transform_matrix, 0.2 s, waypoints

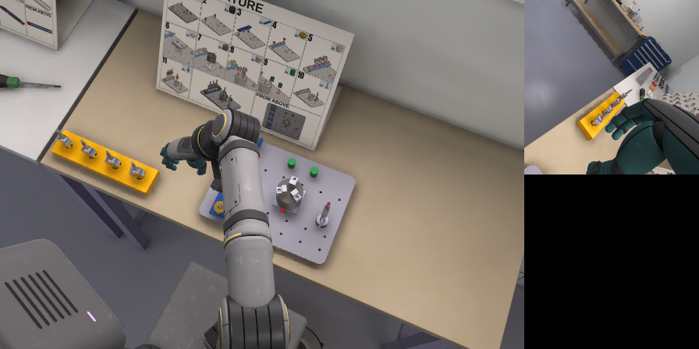R 302 239 181, 0 -1 -100, -19 98 -1, 41, tips 13 13 104, 18 66 105, 3 66 105. Base. Camera 9 -63 1126, 34 16 -93, 44 -90 1
matrix: -0.983 -0.186 -0.003 0.302 -0.186 0.982 -0.009 0.239 0.004 -0.008 -1.000 0.181; gripper: 0.041; thumb: 0.013 0.013 0.104; index: 0.018 0.066 0.105; middle: 0.003 0.066 0.105
base: 0.000 0.000 0.000

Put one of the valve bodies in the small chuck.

matrix: -0.961 -0.275 0.004 0.292 -0.275 0.961 -0.001 0.297 -0.003 -0.002 -1.000 0.173; middle: 0.003 0.066 0.106
